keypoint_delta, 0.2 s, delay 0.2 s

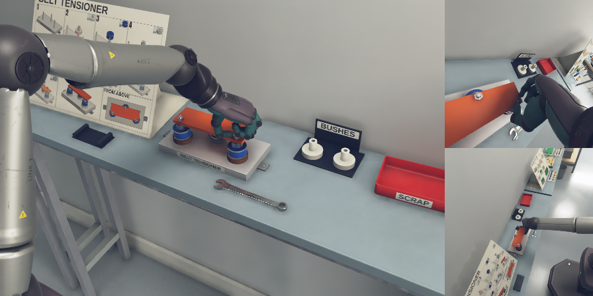R -6 682 848, -2 100 0, 99 2 14, 9, tips 18 30 106, 18 64 108, 6 43 74, -10 41 66, -21 39 59. Base. Camera 1641, -4 64 77, 100 6 0

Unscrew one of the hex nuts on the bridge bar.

R496501501504500517508499483t500500500i500500499m500500500l500500499 B500500500
